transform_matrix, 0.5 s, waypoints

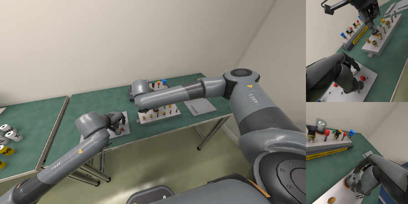R 543 -143 72, 3 -3 -100, 42 -91 4, 17, tips 15 23 124, 25 67 126, 6 45 63, -14 43 56. L 466 84 42, 3 -2 -100, -93 38 -4, 17, tips 17 -23 124, 26 -70 125, 6 -43 75, -13 -40 66. Base. Head -14 45. Camera 129 -19 533, 69 -17 -71, -24 -97 0
right matrix: 0.909 0.417 0.029 0.543 0.417 -0.908 -0.026 -0.143 0.016 0.036 -0.999 0.072; gripper: 0.017; thumb: 0.015 0.023 0.124; index: 0.025 0.067 0.126; middle: 0.006 0.045 0.063; ring: -0.014 0.043 0.056
left matrix: -0.377 -0.926 0.033 0.466 -0.926 0.376 -0.021 0.084 0.007 -0.038 -0.999 0.042; gripper: 0.017; thumb: 0.017 -0.023 0.124; index: 0.026 -0.070 0.125; middle: 0.006 -0.043 0.075; ring: -0.013 -0.040 0.066
base: 0.000 0.000 0.000
head: -0.239 0.784

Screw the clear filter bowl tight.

right matrix: 0.663 0.748 0.033 0.545 0.748 -0.663 -0.014 -0.144 0.011 0.034 -0.999 0.071; gripper: 0.028; thumb: 0.016 0.016 0.124; index: 0.026 0.076 0.125; middle: 0.006 0.044 0.068; ring: -0.013 0.041 0.060
left matrix: -0.384 -0.923 0.038 0.466 -0.923 0.384 -0.019 0.083 0.003 -0.043 -0.999 0.043; gripper: 0.018; index: 0.026 -0.070 0.124; ring: -0.013 -0.040 0.067
base: 0.000 0.000 0.001
